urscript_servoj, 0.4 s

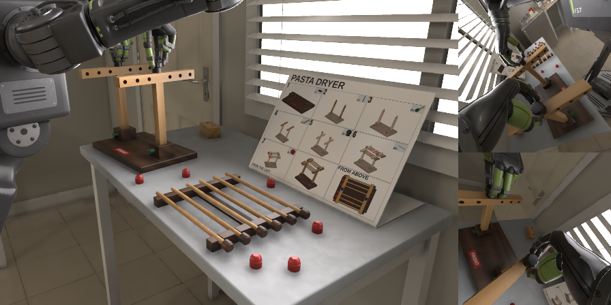R joints 115 44 -90 129 81 -75 66, 393 -76 296, 1 1 -100, 92 40 1, 30, tips 15 25 124, 23 70 125, 5 69 125, -11 42 56, -22 42 51. L joints 103 51 -85 99 128 -78 -48, 422 150 295, 0 0 -100, 13 99 0, 30, tips 15 -23 125, 24 -68 126, 6 -68 126, -10 -42 56, -22 -41 51. Torso joints 470. Base. Camera -296 -926 401, 72 61 -33, 65 -76 0
servoj([2.0066, 0.7596, -1.5625, 2.2509, 1.4195, -1.3161, 1.1572]) # right
rq_move(177) # right
set_thumb([0.015, 0.025, 0.124]) # right
set_index([0.023, 0.070, 0.125]) # right
set_middle([0.005, 0.069, 0.125]) # right
set_ring([-0.011, 0.042, 0.056]) # right
set_little([-0.022, 0.042, 0.051]) # right
servoj([1.8011, 0.8964, -1.4832, 1.7280, 2.2358, -1.3661, -0.8327]) # left
rq_move(176) # left
set_thumb([0.015, -0.023, 0.125]) # left
set_index([0.024, -0.068, 0.126]) # left
set_middle([0.006, -0.068, 0.126]) # left
set_ring([-0.010, -0.042, 0.056]) # left
set_little([-0.022, -0.041, 0.051]) # left
set_torso([0.470])
set_base([0.000, 0.000, 0.0000])

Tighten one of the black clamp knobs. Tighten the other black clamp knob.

servoj([1.8887, 0.8516, -1.4810, 2.1479, 1.6532, -1.1369, 0.4625]) # right
rq_move(141) # right
set_thumb([0.015, 0.017, 0.124]) # right
set_index([0.023, 0.077, 0.125]) # right
set_middle([0.006, 0.075, 0.125]) # right
set_ring([-0.010, 0.041, 0.062]) # right
set_little([-0.022, 0.040, 0.056]) # right
servoj([1.9145, 1.0068, -1.5780, 1.9447, 1.9968, -1.1376, -0.2520]) # left
rq_move(140) # left
set_thumb([0.015, -0.017, 0.125]) # left
set_index([0.024, -0.076, 0.125]) # left
set_middle([0.006, -0.075, 0.126]) # left
set_ring([-0.010, -0.040, 0.062]) # left
set_little([-0.021, -0.040, 0.056]) # left
set_base([0.000, 0.000, 0.0002])
